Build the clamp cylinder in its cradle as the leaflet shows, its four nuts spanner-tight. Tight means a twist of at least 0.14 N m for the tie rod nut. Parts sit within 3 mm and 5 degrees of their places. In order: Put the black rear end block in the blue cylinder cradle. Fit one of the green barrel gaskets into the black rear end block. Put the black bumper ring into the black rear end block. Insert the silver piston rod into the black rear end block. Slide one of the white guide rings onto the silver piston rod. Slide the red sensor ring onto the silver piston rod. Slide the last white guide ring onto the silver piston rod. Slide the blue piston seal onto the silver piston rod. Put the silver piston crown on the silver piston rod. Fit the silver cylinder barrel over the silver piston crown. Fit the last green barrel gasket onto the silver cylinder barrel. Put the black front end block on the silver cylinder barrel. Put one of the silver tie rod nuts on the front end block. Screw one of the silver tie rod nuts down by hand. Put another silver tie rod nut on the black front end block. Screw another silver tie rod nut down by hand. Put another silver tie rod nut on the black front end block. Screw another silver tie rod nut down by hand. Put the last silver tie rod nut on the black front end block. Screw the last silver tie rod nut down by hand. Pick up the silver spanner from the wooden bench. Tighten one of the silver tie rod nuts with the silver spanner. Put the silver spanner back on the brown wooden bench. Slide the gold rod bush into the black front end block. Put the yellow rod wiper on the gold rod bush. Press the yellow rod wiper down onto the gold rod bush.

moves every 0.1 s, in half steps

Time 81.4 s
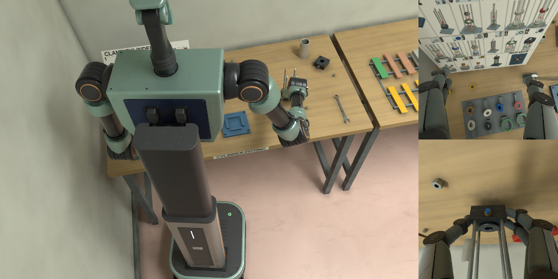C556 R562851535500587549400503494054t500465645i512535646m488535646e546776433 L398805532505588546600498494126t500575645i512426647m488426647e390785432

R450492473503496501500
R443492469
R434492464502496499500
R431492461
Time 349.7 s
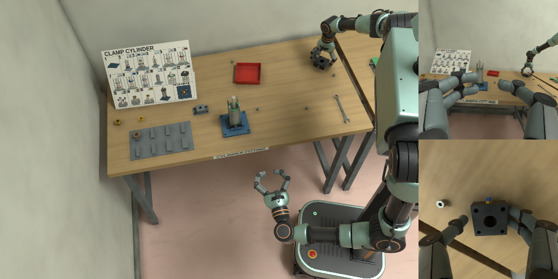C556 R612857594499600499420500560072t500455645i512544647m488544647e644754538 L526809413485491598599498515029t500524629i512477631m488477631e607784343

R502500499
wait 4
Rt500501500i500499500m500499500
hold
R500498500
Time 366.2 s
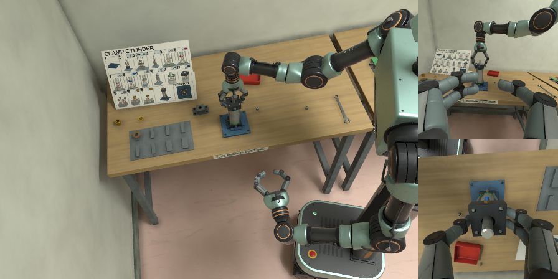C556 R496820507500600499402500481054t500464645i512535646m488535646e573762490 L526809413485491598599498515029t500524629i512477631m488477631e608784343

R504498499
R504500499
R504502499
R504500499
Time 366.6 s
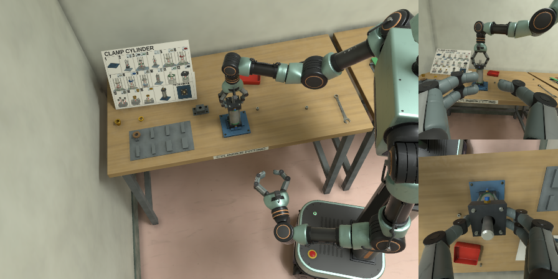C556 R496821507500600499402500481054t500464645i512535646m488535646e573762490 L526809413485491598599498515029t500524629i512477631m488477631e608784343

R504498499
R504498499
R502500499
R502500499
R502500499
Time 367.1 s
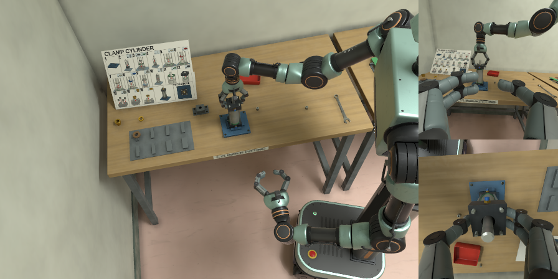C556 R496821507500600499402500481054t500464645i512535646m488535646e573762490 L526809413485491598599498515029t500524629i512477631m488477631e608784343

R502500499
R502500499
R502498499
R502498499
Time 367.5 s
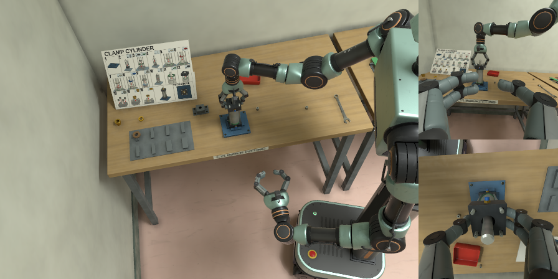C556 R496822507500600499402500481054t500464645i512535646m488535646e573762490 L526809413485491598599498515029t500524629i512477631m488477631e608784343

R504500499
hold
R504500501
R503502501
hold
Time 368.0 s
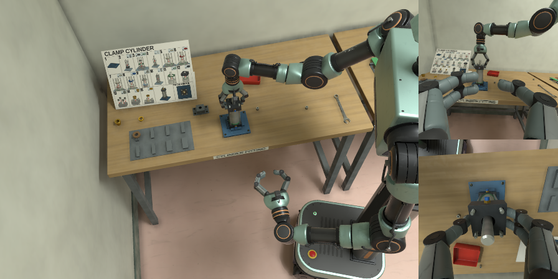C556 R496823507500600499402499481054t500464645i512535646m488535646e573762490 L526809413485491598599498515029t500524629i512477631m488477631e608784343

R504504501
hold
R504506501
hold
R503498501
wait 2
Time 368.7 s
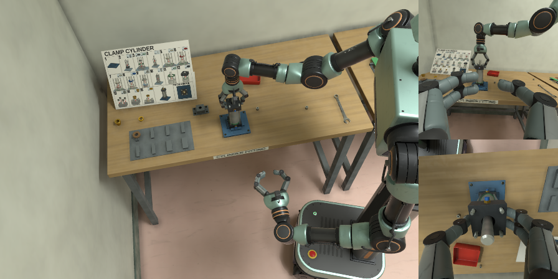C556 R496823507500600499402500481054t500464645i512535646m488535646e573762490 L526809413485491598599498515029t500524629i512477631m488477631e607784343

R502498499
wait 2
Rt500519496i500485498m500485498
Rt500507499i500494499m500494499
Rt500499500i500501500m500501500
Rt500498500i500502500m500502500
Rt500497500i500503500m500503500
Rt500497500i500504500m500504500
Rt500493500i500507500m500507500
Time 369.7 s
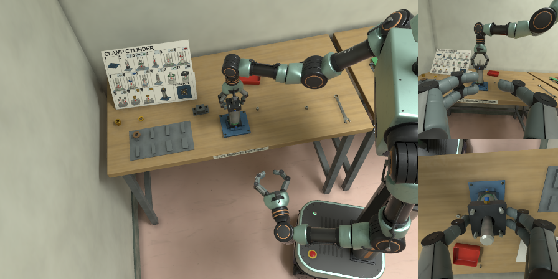C556 R496823507500600499402500481063t500460645i512539647m488539647e573762490 L526809413485491598599498515029t500524629i512477631m488477631e607784343

hold
Rt500496500i500504500m500504500
hold
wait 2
R504490499
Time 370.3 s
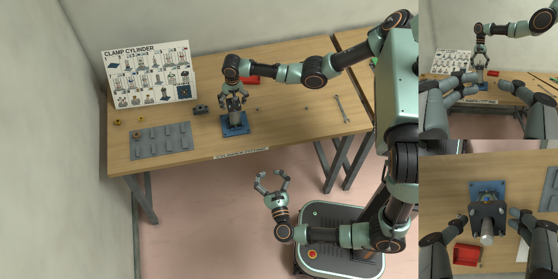C556 R496823507500600499402500481072t500455645i512544647m488544647e573762490 L526809413485491598599498515029t500524629i512477631m488477631e608784343

R504480501
R503472508
R503468520
R501472540
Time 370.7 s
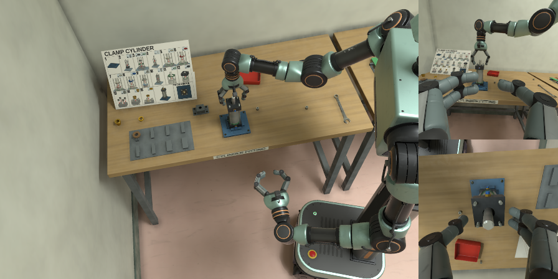C556 R496817509499600499402499481072t500455645i512544647m488544647e573762491 L526809413485491598599498515029t500524629i512477631m488477631e608784343

R501482559
R507490569500498500500
R517494566500492500500
R536502553500486500500
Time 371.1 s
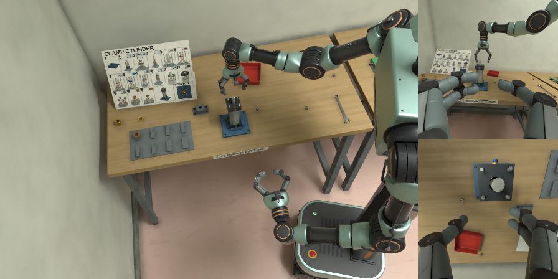C556 R498816523500600499403500477072t500455645i512544647m488544647e573759499 L526809413485491598599498515029t500524629i512477631m488477631e607784343

R551508537500482500500t500501500i500499500m500499500
R563514522500478500500t500506500i500496500m500496500
R567518515500476500500t500503500i500497500m500497500
R567522509500476500500t500503500i500497500
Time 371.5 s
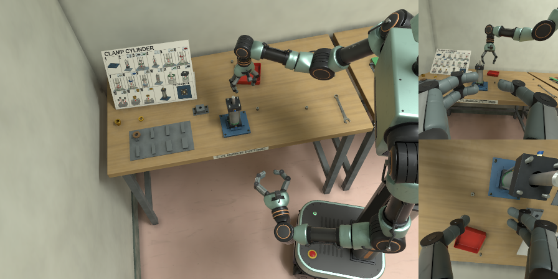C556 R511819528500600499407500462066t500459646i512541647m488541647e584766503 L526809413485491598599498515029t500524629i512477631m488477631e608784343

R564524507500476500500t500510499i500492500m500492500
R562532508500476500500t500505500i500495500m500495500
R555542506500476500500t500505500i500495500m500495500
R542554500500476500500t500504500i500495500m500495500
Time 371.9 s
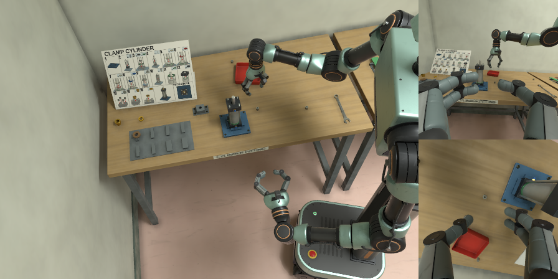C556 R523827529500600499416499446054t500465645i512536647m488536647e597773506 L526809413485491598599498515029t500524629i512477631m488477631e607784343

R531564498501478497500t500505500i500495500m500495500
R516564497500482500500t500505500i500495500m500495500
R507564495500484500500t500505500i500492500m500492500
R502566495500486500500t500505500i500495500m500495500
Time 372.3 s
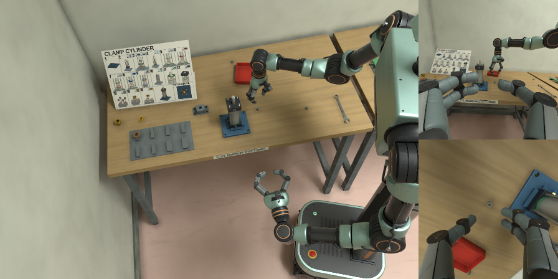C556 R526841529501600499424500436042t500471645i512529647m488529647e600775504 L526809413485491598599498515029t500524629i512477631m488477631e607784343

R498562494500490500500t500508500i500492500m500492500
R499554496t500505500i500495500
R499544498t500505500i500495500m500495500
R502534499t500504500i500495500m500495500
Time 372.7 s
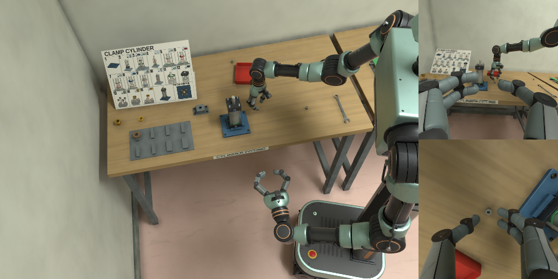C556 R525853528501600499426500433029t500477645i512523647m488523647e596774502 L526809413485491598599498515029t500524629i512477631m488477631e607784343

R503520501t500505499i500496499m500496499
R504510501t500502500i500497500m500497500
Rt500506498i500495498m500495498
Rt500499500i500501500m500501500
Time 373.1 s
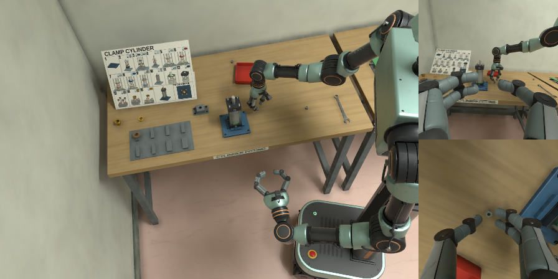C556 R525855529501600499426500433021t500481645i512519646m488519646e595774502 L526809413485491598599498515029t500524629i512477631m488477631e607784343

R502498499t500499501i500500501m500500501
Rm500501501
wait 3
R502498499
R502502499
R503504501m500499500
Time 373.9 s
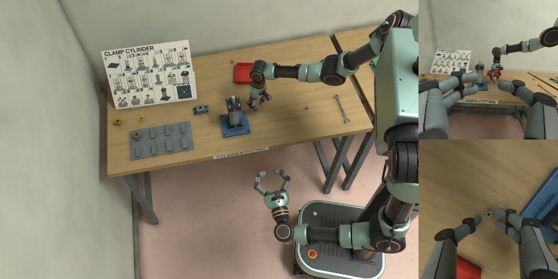C556 R525856529501600499426500433022t500480646i512519647m488519647e595774502 L526809413485491598599498515029t500524629i512477631m488477631e607784343

R503508501
R503510501t500501500i500499500
R504510499m500499500
R504508499
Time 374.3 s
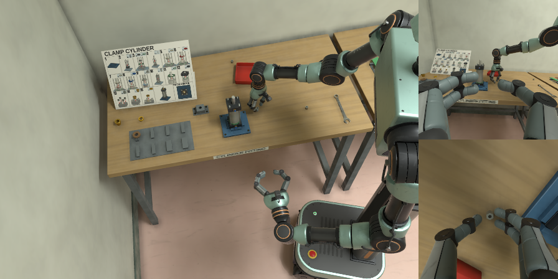C556 R526858529501600499426500433021t500481646i512519647m488518647e594773502 L526809413485491598599498515029t500524629i512477631m488477631e607784343

R504508499t500501500i500498500m500499500
R504506499m500499500
R504504499
hold
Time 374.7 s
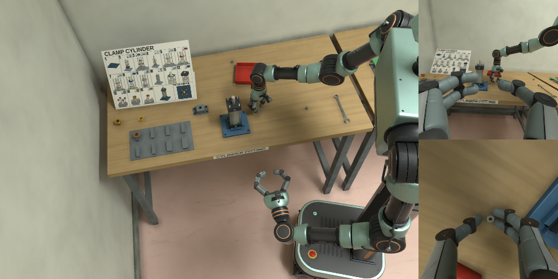C556 R526860529501600499426500433019t500481646i512517647m488517647e594773502 L526809413485491598599498515029t500524629i512477631m488477631e607784343

R502498499
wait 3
Rt500501500i500498500
Rt500505498i500496498m500497499
Rt500501500i500499500m500499500
Rt500504499i500497499m500497499
Rt500505499i500496499m500496499
Rt500499500i500500501m500501500
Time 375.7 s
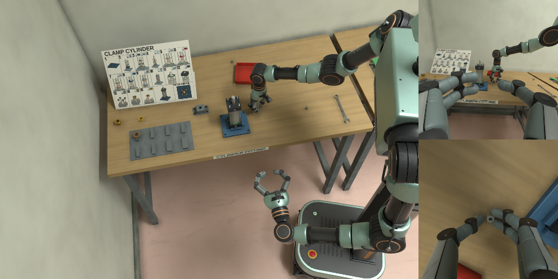C556 R526860529501600499426500433011t500486645i512513646m488515646e594773502 L526809413485491598599498515029t500524629i512477631m488477631e607784343

R500498500t500502500i500498500m500498500
Rt500498501i500502501m500500501
R500498500
hold
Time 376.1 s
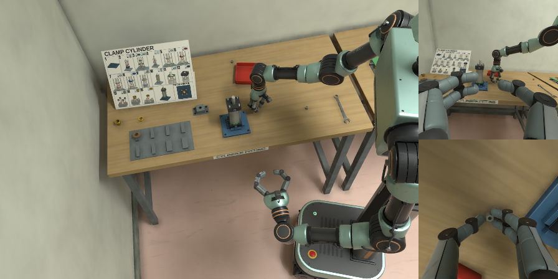C556 R526860529501600499426500433011t500485645i512513647m488514646e593773502 L526809413485491598599498515029t500524629i512477631m488477631e607784343

R501498497t500504500i500495500m500495500
hold
Rm500495500
Rt500499500i500494500m500495500
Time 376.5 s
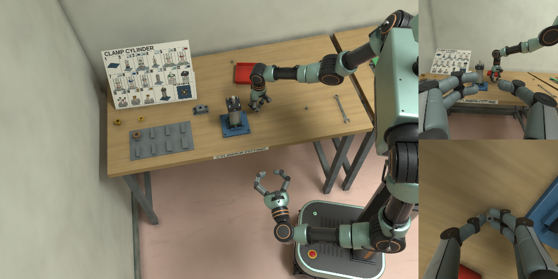C556 R526860529501600499426500433005t500488645i512510647m488510647e593773501 L526809413485491598599498515029t500524629i512477631m488477631e607784343

Rt500499500i500500499m500495500
Rt500501500i500499500m500497500
Rt500505499i500498499m500499499
Rt500508497i500496498m500498498
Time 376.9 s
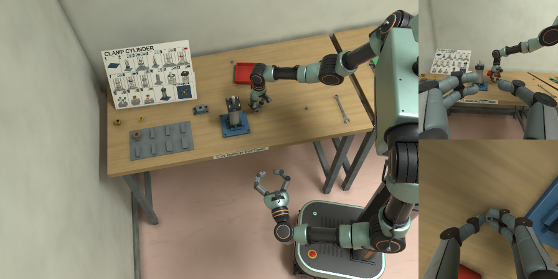C556 R526860529501600499426500433004t500488646i512509647m488508647e593773501 L526809413485491598599498515029t500524629i512477631m488477631e607784343

Rt500506497i500496498
Rt500505498i500496498m500496498
hold
Ri500495499
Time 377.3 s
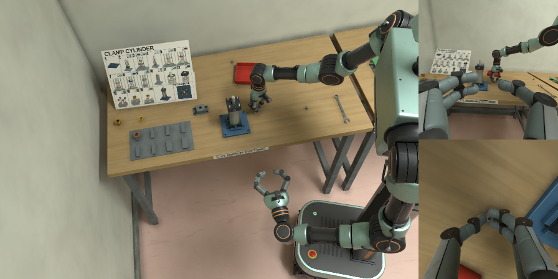C556 R526860529501600499426500433003t500489645i512508646m488509646e593773501 L526809413485491598599498515029t500524629i512477631m488477631e607784343

hold
hold
Rt500505498i500495498
R502496499
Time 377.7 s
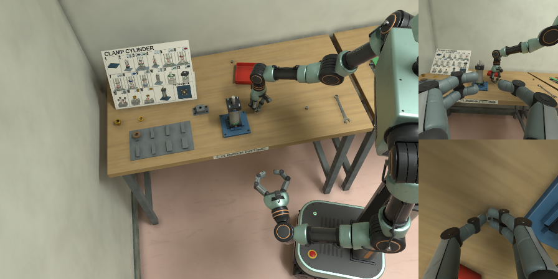C556 R526860529501600499426500433003t500489645i512508647m488508646e593773501 L526809413485491598599498515029t500524629i512477631m488477631e607784343

R502490499
R502482499
R502474499
R502468499
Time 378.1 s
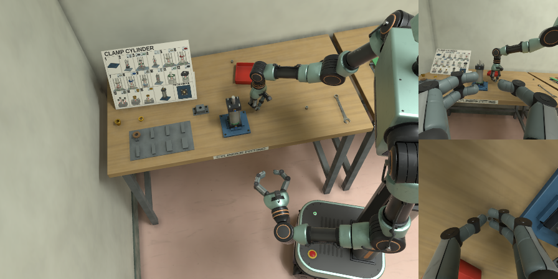C556 R526856529501600499426500433002t500489645i512508647m488508646e595774502 L526809413485491598599498515029t500524629i512477631m488477631e607784343

R503462501
R502456499
R498450494500502500500
R498448488500504500500
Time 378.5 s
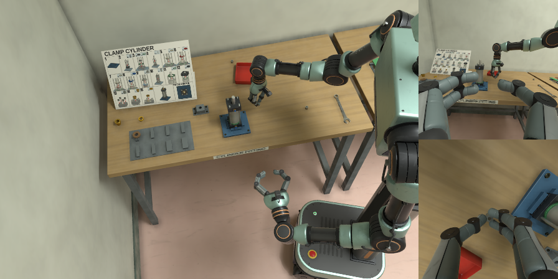C556 R525847528501600499425500434002t500489645i512508647m488508646e598775502 L526809413485491598599498515029t500524629i512477631m488477631e607784343

R501446478500508500500
R502446470500510500500
R498448465500512500500t500506498m500495498
R498452463500514500500
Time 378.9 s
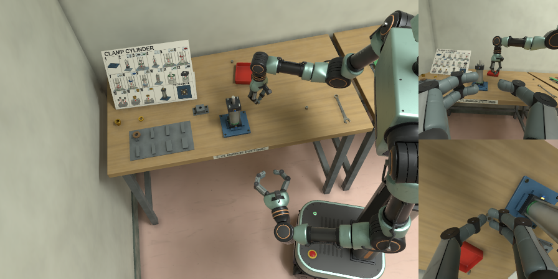C556 R525836522500600499420500440002t500489645i512508647m488508646e600776500 L526809413485491598599498515029t500524629i512477631m488477631e607784343

R497448461500514500500
R499448462500514500500i500495498
R498450465500514500500t500506497
R495450461500514500500
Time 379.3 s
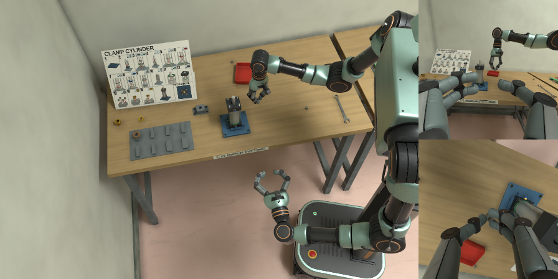C556 R524826514500600500414500449002t500489645i512508647m488508646e600778496 L526809413485491598599498515029t500524629i512477631m488477631e607784343

R490452459500516500500
R485454457500518500500
R477458459499518498500
R471462459499518498500
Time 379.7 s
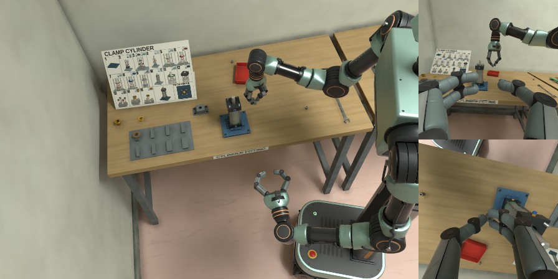C556 R519816505500600500408500460002t500489645i512508647m488508646e595777490 L526809413485491598599498515029t500524629i512477631m488477631e607784343

R463468460500520500500
R455474463500520500500
R448478467500522500500
R446484468500522500500
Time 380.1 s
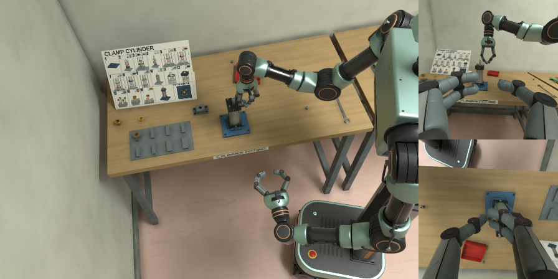C556 R511812499500600500404500473002t500489645i512508647m488508646e585773483 L526809413485491598599498515029t500524629i512477631m488477631e607784343

R449486469500520500500
R450486473501518502500
R454490489501516502500
R457496504501512502500
